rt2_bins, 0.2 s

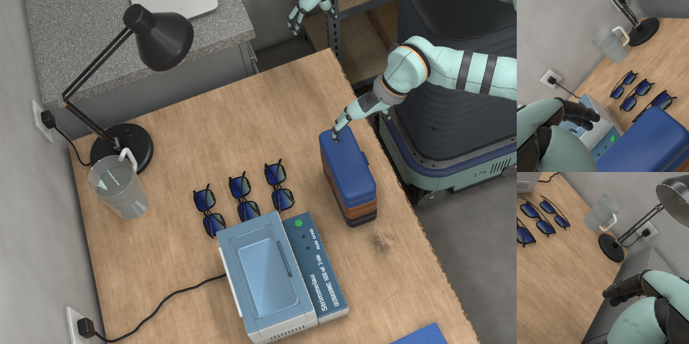R 465 44 225, 0 0 -100, 100 0 0, 81, tips 13 -10 103, 18 89 104, 3 89 105. L 481 366 255, 0 0 -100, -100 1 0, 81, tips 12 16 100, 18 -95 101, 4 -95 102. Camera 728 1006 1359, -1 -49 -87, -94 30 -16

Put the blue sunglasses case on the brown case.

1 128 128 128 128 128 128 0 128 128 128 128 128 128 128 128 128 128 128 128 128 128 128 0 128 128 128 128 128 128 128 128 128
